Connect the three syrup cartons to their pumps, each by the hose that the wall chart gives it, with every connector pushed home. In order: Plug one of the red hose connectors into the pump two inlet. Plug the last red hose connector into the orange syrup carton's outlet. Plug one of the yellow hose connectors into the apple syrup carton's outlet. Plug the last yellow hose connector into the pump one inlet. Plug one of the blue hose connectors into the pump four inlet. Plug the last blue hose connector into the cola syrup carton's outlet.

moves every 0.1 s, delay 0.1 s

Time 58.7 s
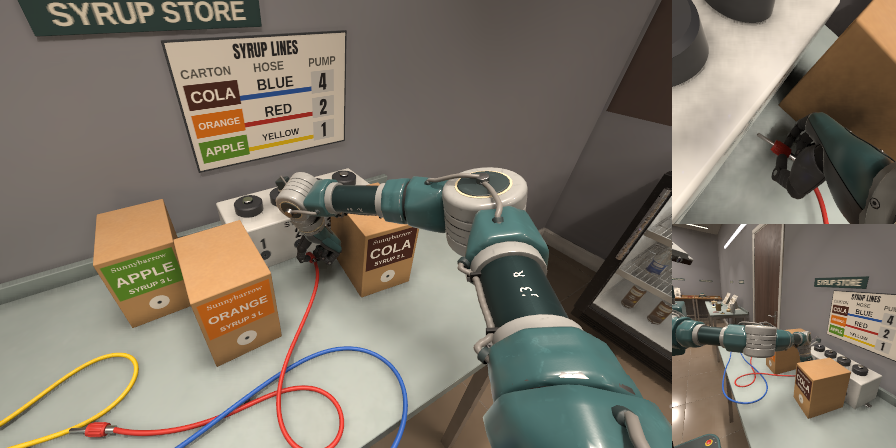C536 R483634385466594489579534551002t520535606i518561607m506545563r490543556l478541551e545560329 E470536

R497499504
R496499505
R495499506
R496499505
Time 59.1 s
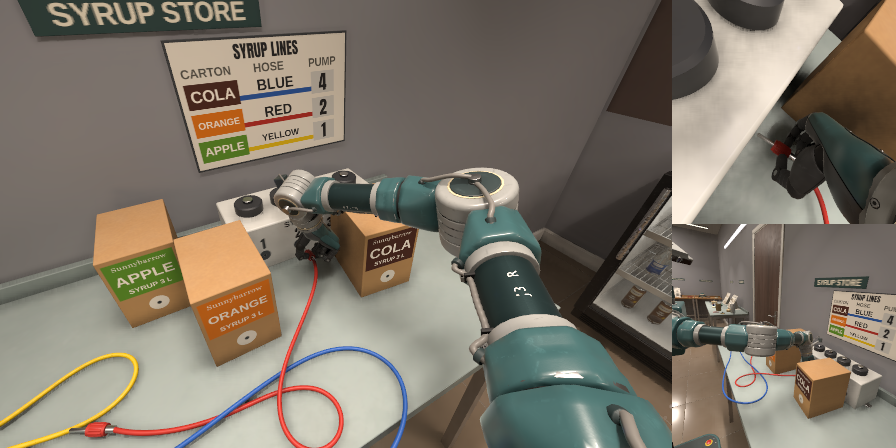C536 R482633387466594490579534551002t520535606i518561607m506545563r490543556l478541551e542560330 E470536

R497500503
hold
hold
R502499497e502496500
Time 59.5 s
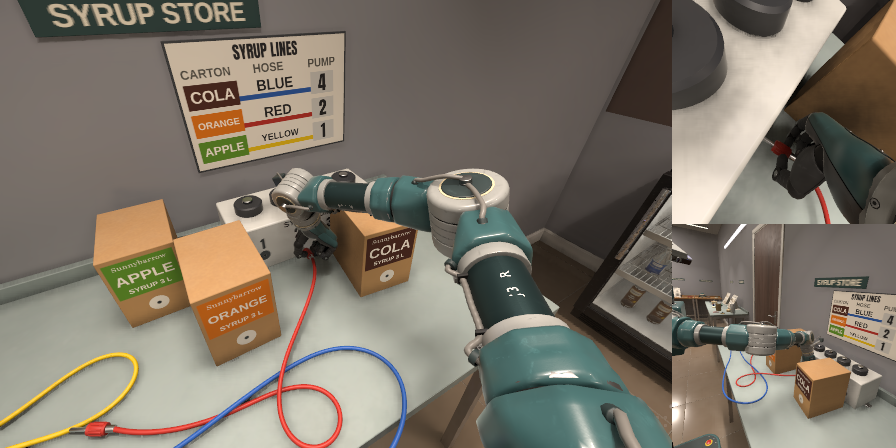C536 R481634389466594490579534551002t519535606i518561607m506545563r490543556l478541551e541561331 E470536

R505499492
R507499488
R507499486
R506499489
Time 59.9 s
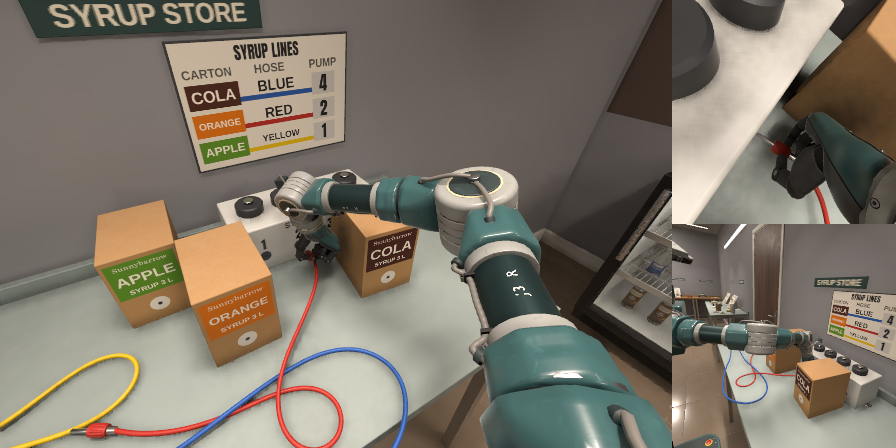C537 R483634385466594490579534551002t520535606i518561607m506545563r490543556l478541551e546559329 E470536

R503499492
hold
hold
Rt501520488
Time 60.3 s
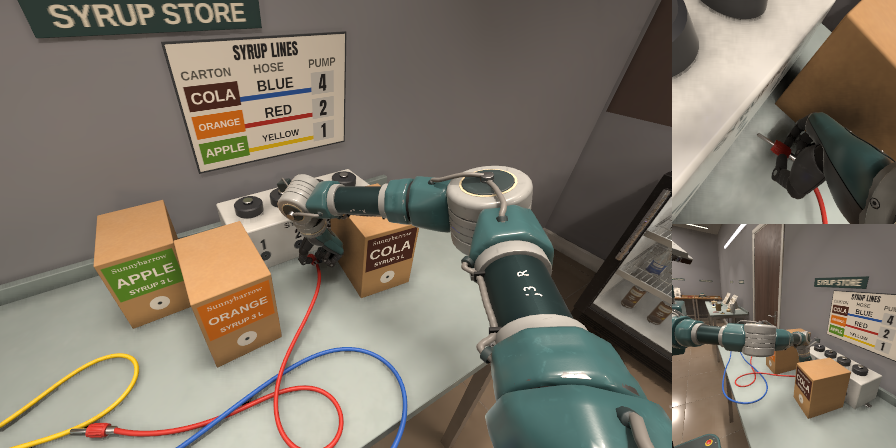C536 R484634383466594490579534551002t520535606i518561607m506545563r490543556l478541551e547559329 E470536

hold
hold
R498498500503499502500
R496496500506499504500
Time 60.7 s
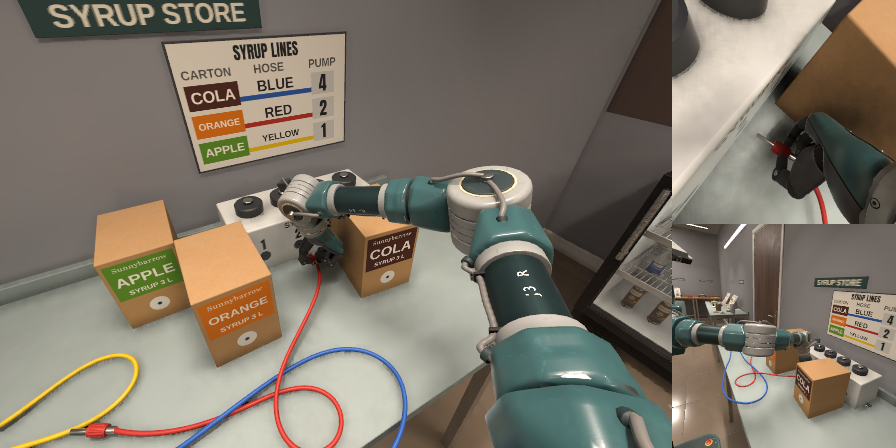C536 R484634383465593491578534552002t519535606i518561607m506545563r490543556l478541551e548559329 E470536

R496494500507499504500
R496495500506499504500
R497497501
R497498502
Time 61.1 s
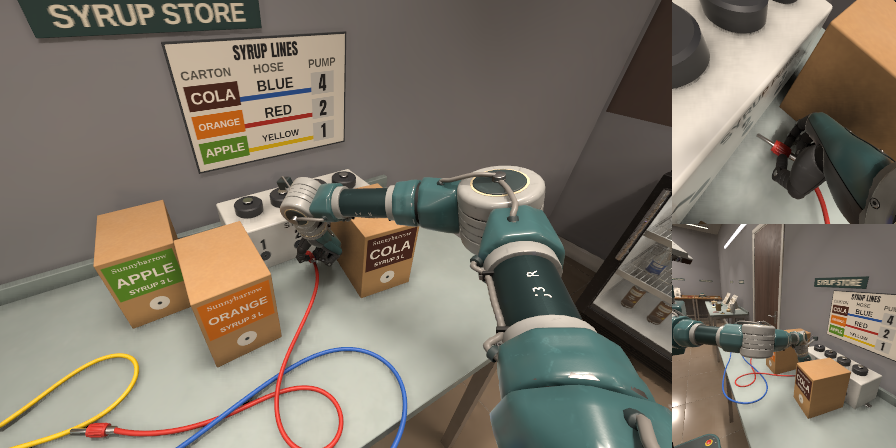C536 R482632385460592498576534556002t519535606i518561607m506545563r490543556l478541551e550559329 E470536

R497499503
R496499505
R495499506
R495499505
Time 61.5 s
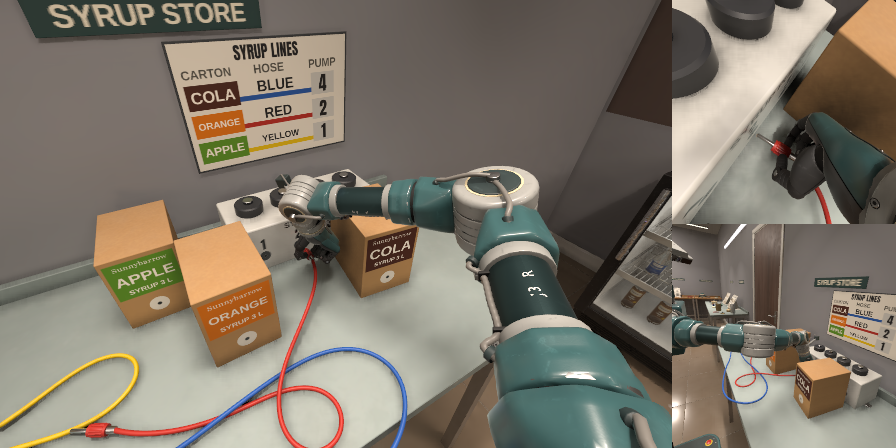C536 R480632387460592498576534556002t519535606i518561607m506545563r490543556l478541551e548559329 E470536

R496499504
R497499502
R497498502
hold
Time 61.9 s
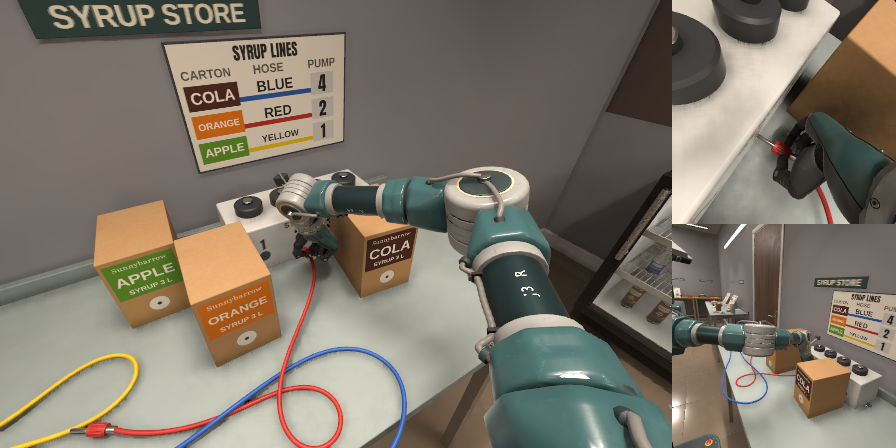C536 R479633389461592497576534556002t518535606i518561607m506545563r490543556l478541551e546560330 E470536

hold
R500499496
R503499491
R506499487
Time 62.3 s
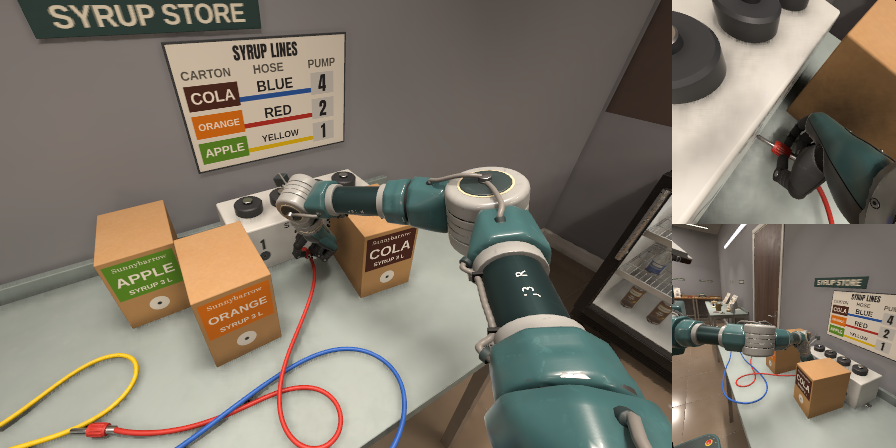C536 R480633387460592498576534556002t518535606i518561607m506545563r490543556l478541551e548559329 E470536

R508498486
R507498489
R504498492
R501499496
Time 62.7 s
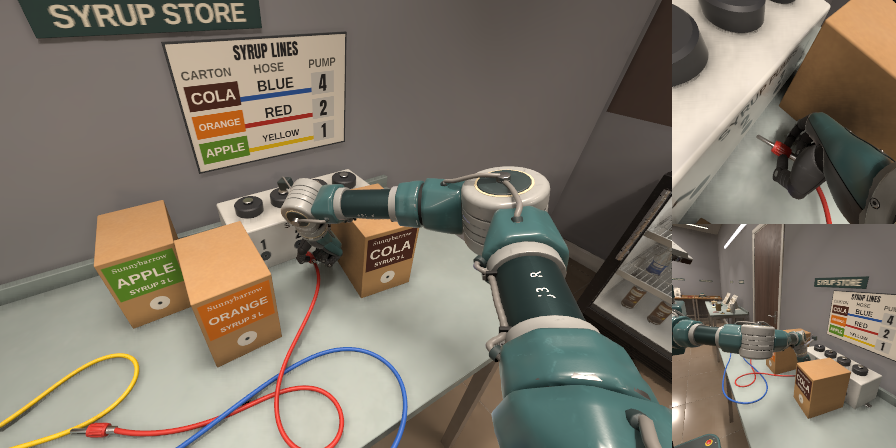C536 R483632383460592498576534556002t518535606i518561607m506545563r490543556l478541551e552559328 E470536

hold
hold
R499501500498501499500
R499503501496502498500
R498505501494503496500
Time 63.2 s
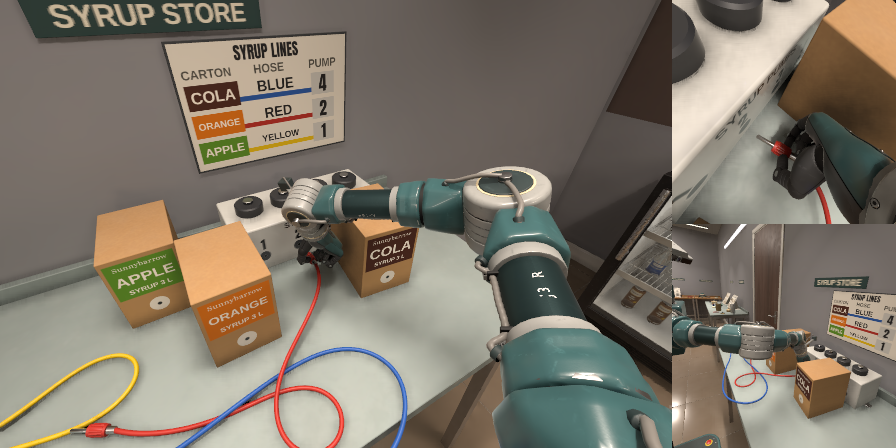C536 R483633383461592496577534554002t518535606i518561607m506545563r490543556l478541551e550559329 E470536

R497506502494504496500
R497505502495504496500
R498504501496503497500
R499502501
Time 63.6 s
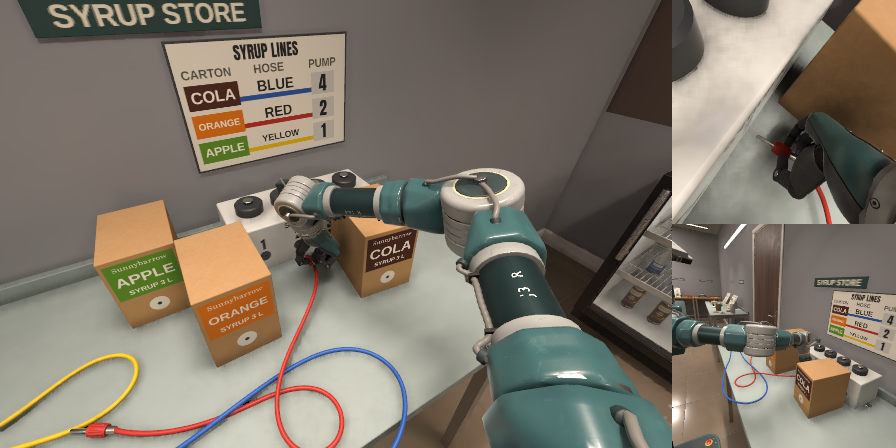C536 R482635384466594491581534547002t519535606i518561607m506545563r490543556l478541551e544561330 E470536

R499500502
R498499504
R496499505
R495499506
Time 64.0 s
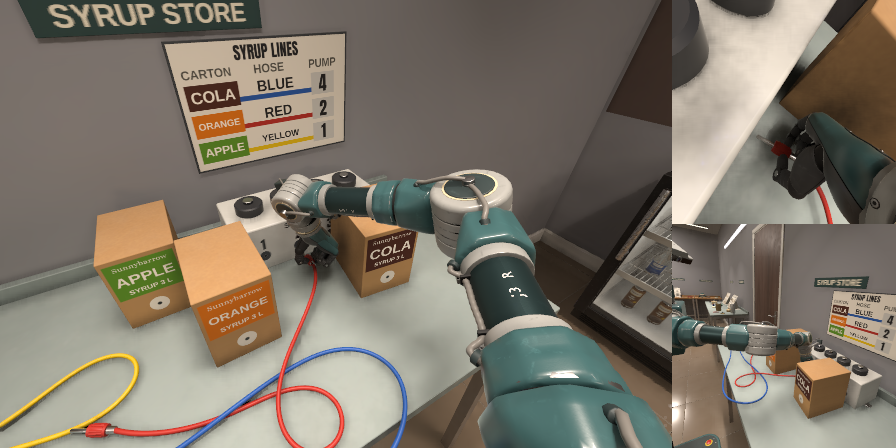C536 R481636386466594490582534546002t519535606i518561607m506545563r490543556l478541551e541561330 E470536

R495499506
R496499504
R496499502
hold
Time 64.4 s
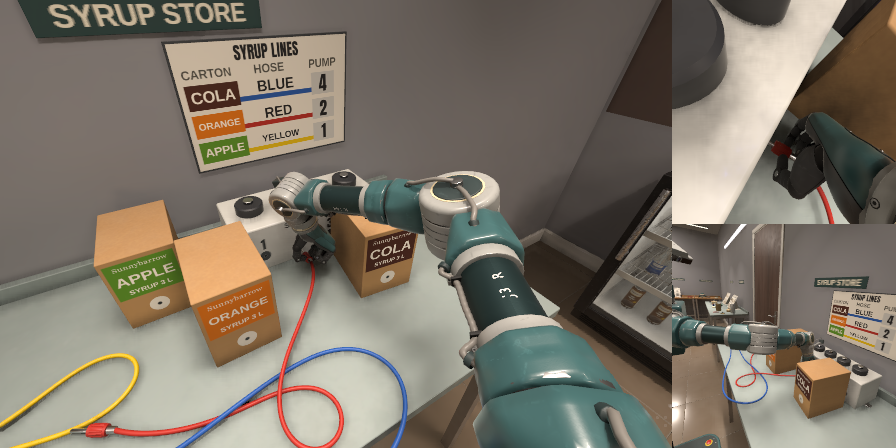C536 R480636388467594489582534546002t518535606i518561607m506545563r490543556l478541551e538562331 E470536

R497499502
hold
hold
R500499496
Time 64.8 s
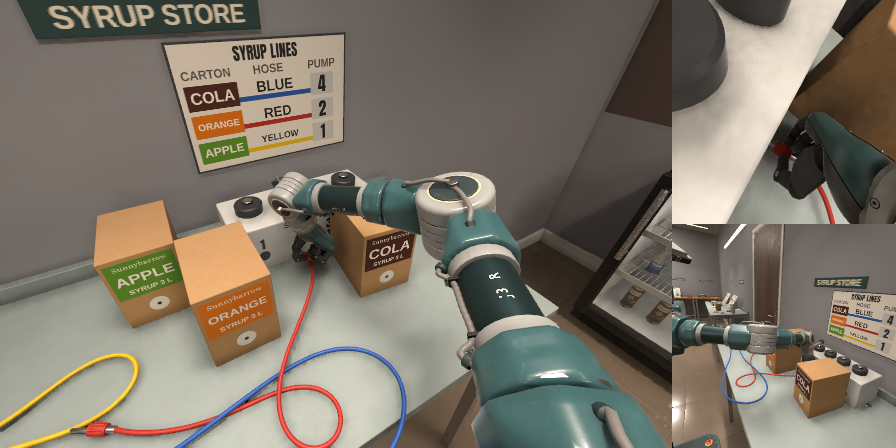C536 R479636389467594490582534546002t518535606i518561607m506545563r490543556l478541551e538562331 E470536

R503499490
R506499486
R508498486
R507498489
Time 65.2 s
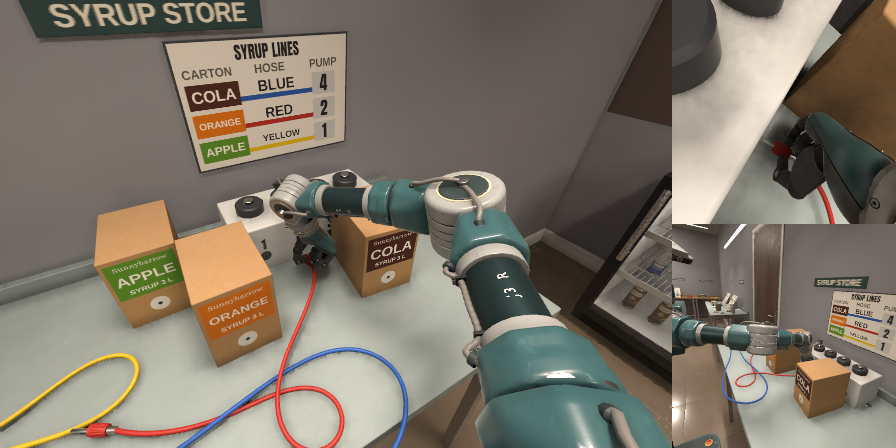C537 R481636385466594490582534546002t518535606i518561607m506545563r490543556l478541551e543561330 E470536

R504498493
R501499496
hold
hold
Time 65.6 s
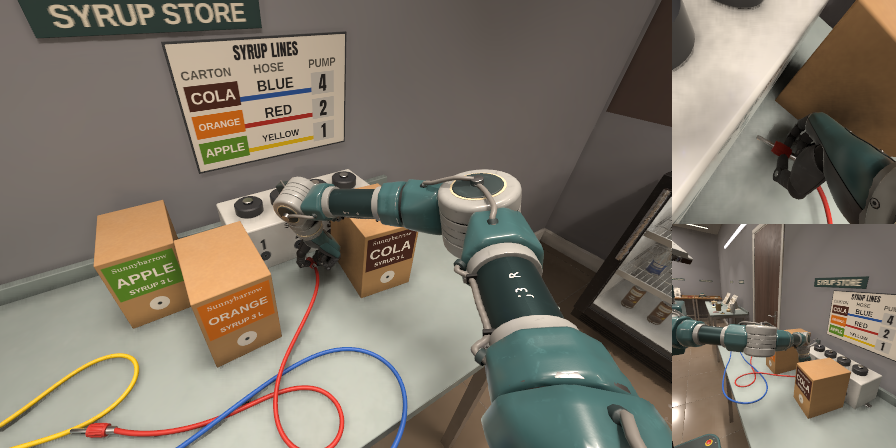C536 R483636383466594490582534547002t518535606i518561607m506545563r490543556l478541551e545561330 E470536

hold
R499497500502500501500
R498495502505499503500
R498494503507499505500
R498494504508500505500
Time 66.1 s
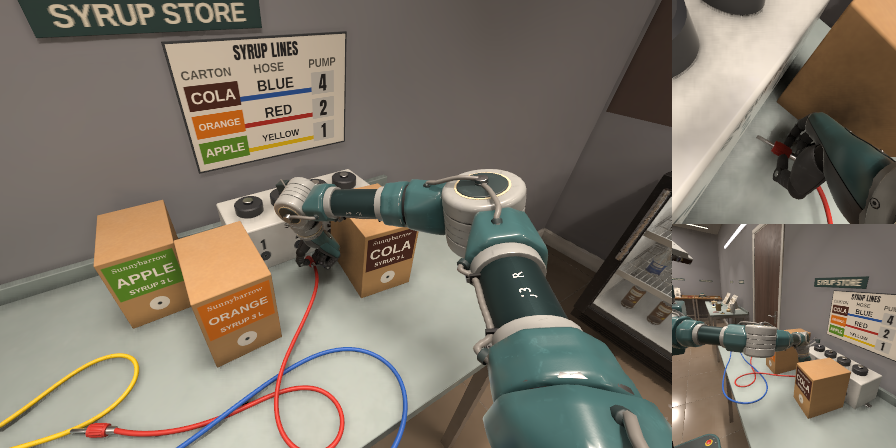C536 R482635384463593495580535549002t518535606i518561607m506545563r490543556l478541551e548560329 E470536

R498494504507500504500
R498496502505500503500
R499497501503500502500
R499498499
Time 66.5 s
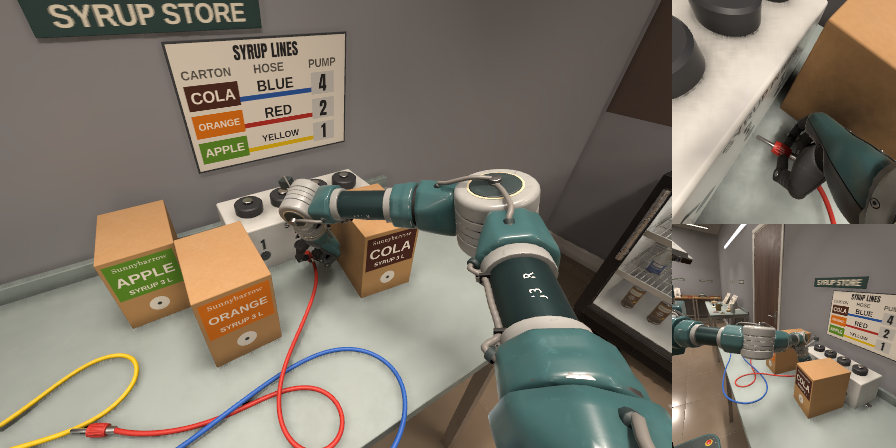C536 R481633386459591502578535552002t518535606i518561607m506545563r490543556l478541551e550560329 E470536

hold
hold
R498499501
R496499504
R495500505
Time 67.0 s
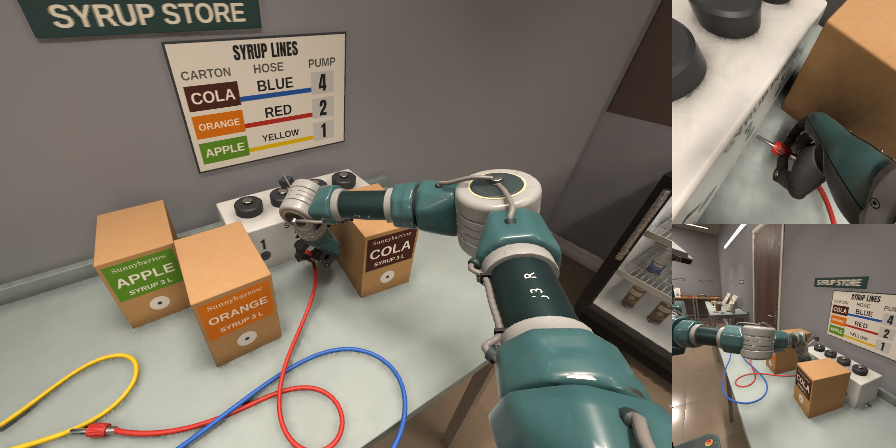C536 R481633387458591502578535552002t518535606i518561607m506545563r490543556l478541551e549560329 E470536

R495500504
R496499504
R497499504
R498500502
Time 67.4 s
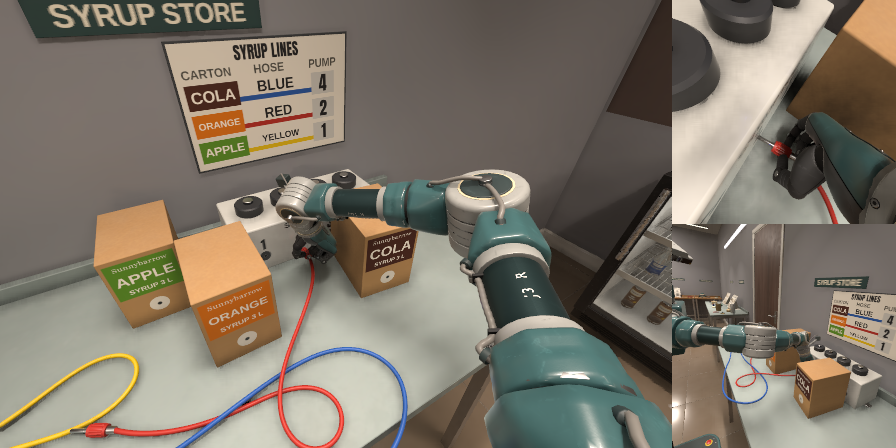C536 R479633389459591502578535552002t518535606i518561607m506545563r490543556l478541551e546561329 E470536

R499500500501500500500
hold
hold
Rt504520487
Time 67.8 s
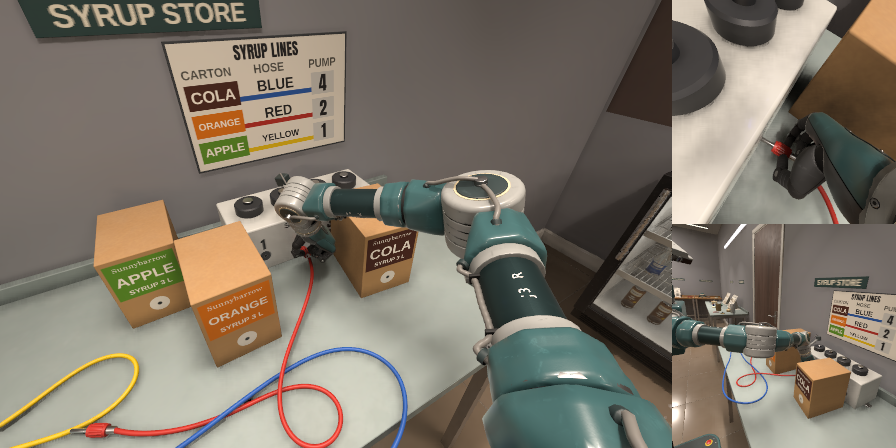C536 R479633390458591503578534552002t518535606i518561607m506545563r490543556l478541551e546561329 E470536

R498499502500501500500
R496499505500503500500
R495499507500505500500
R494498508500505500500
R495499508500504500500
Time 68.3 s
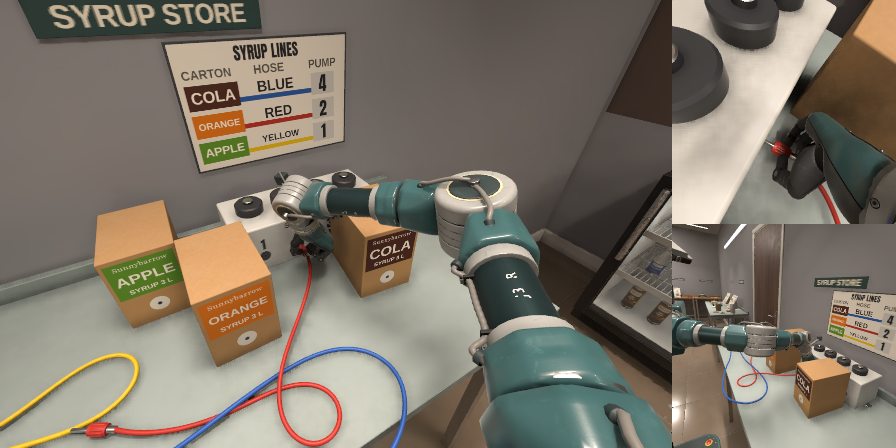C536 R477634392459591504581534548002t519535606i518561607m506545563r490543556l478541551e542562330 E470536

R495498509
R494498510501501500500
R493498510
R494499509
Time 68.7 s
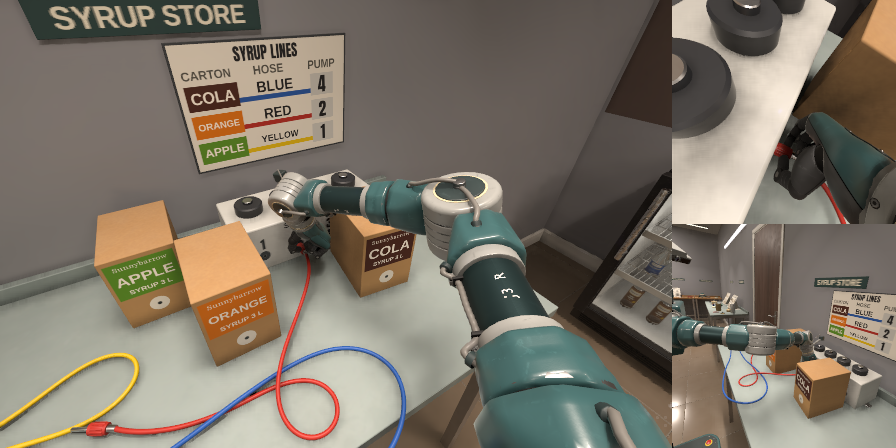C536 R476634395459591505582534546002t517535605i518561607m506545563r490543556l478541551e538562331 E470536

R495498508
Rt504521487
hold
hold
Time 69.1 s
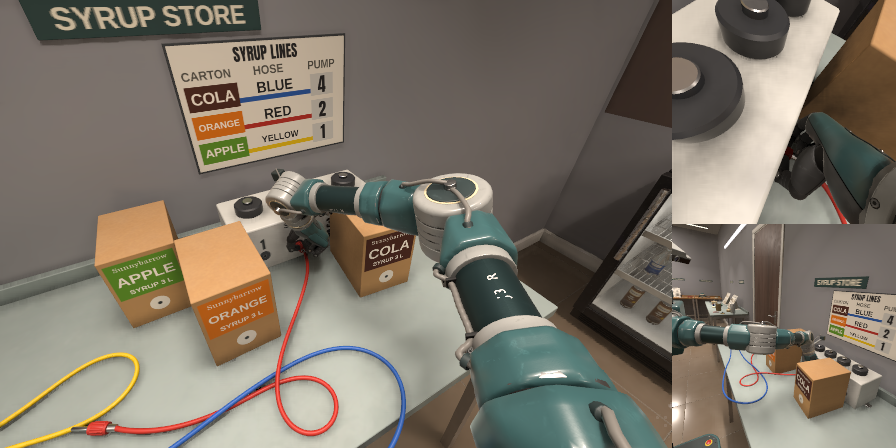C536 R475634397459591506582534546002t516535605i518561607m506545563r490543556l478541551e537563332 E470536

R499498501500498500500
R502498496500497500500
R503499494500497500500
R502498493
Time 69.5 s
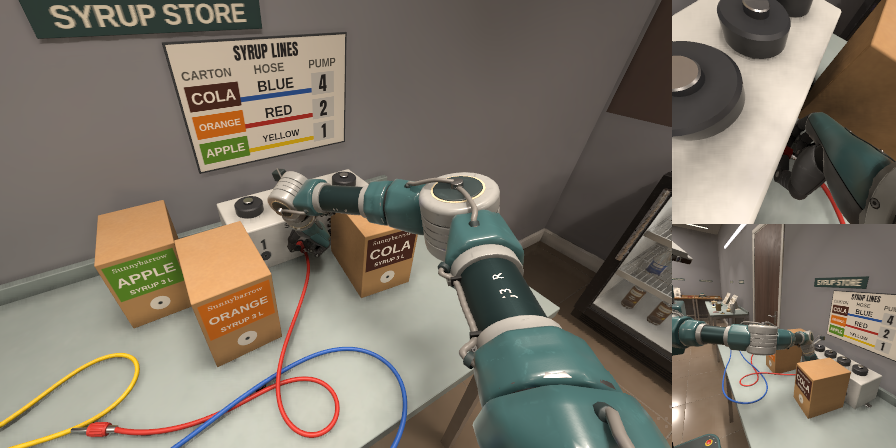C536 R476634395459591505581534548002t517535605i518561607m506545563r490543556l478541551e540562330 E470536

R502498493500498500500
hold
hold
hold
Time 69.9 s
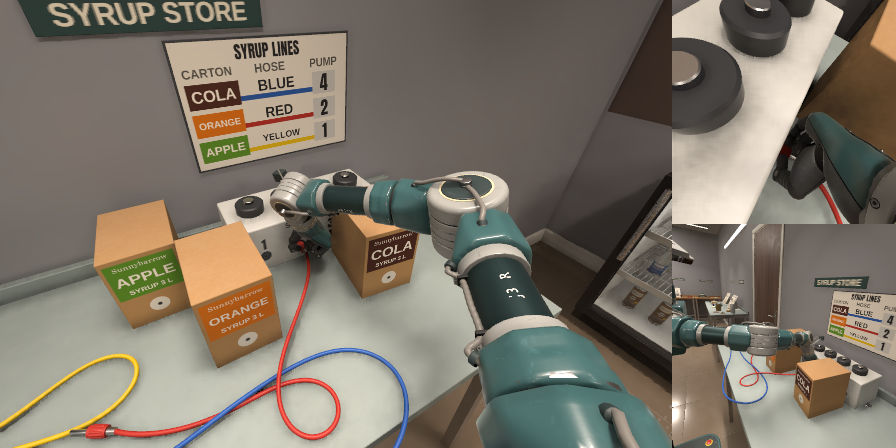C537 R477633393458591504580534550002t519535606i518561607m506545563r490543556l478541551e542561329 E470536

E508503
E532513
E564526
Rt500521487 E594538
E609544
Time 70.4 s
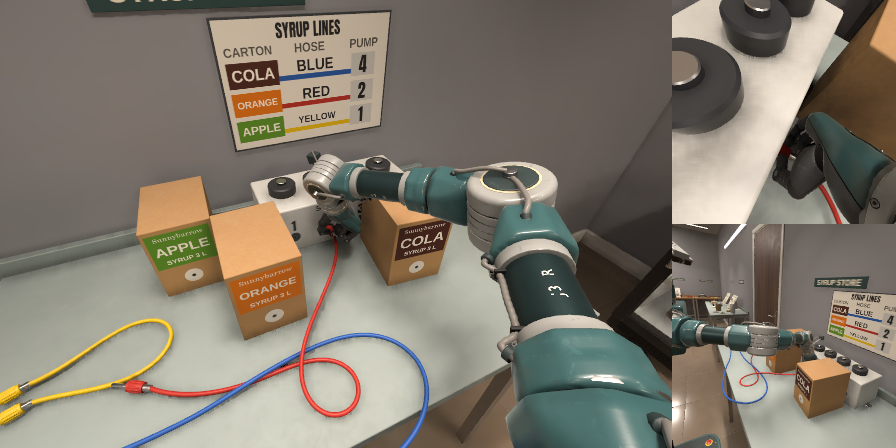C541 R512631395460591512588534532002t519535606i518561607m506545563r490543556l478541551e563559318 E482541

R501499495 E604542
E580532
hold
hold
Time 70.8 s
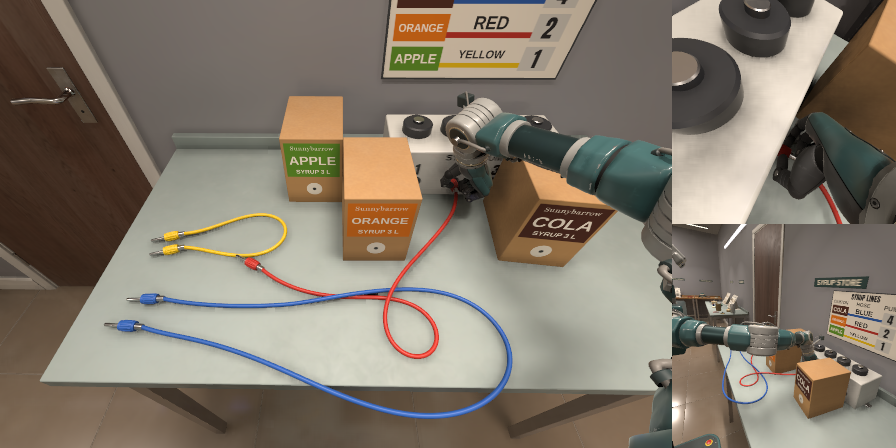C550 R574627379467591526594534497002t518535606i518561608m506545563r490543556l478541551e593556290 E504549

hold
hold
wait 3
R499499497t500512493i503488493
R499499499t500501500i500498500
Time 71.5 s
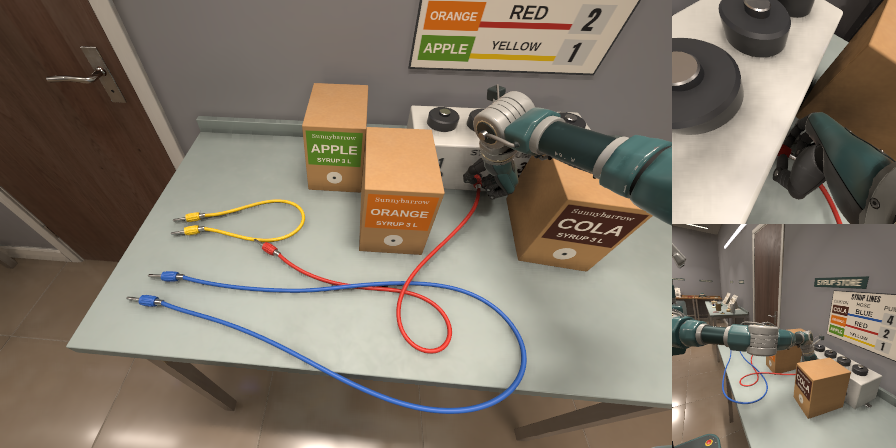C551 R578627377468591527594534495002t518535606i518561608m506545563r490543556l478541551e594555288 E505550

Rt500499500i500501500
R499498498t500498500i499501500
R502491494t500498500i499502499
R503479489500499499500t500498499i499502499
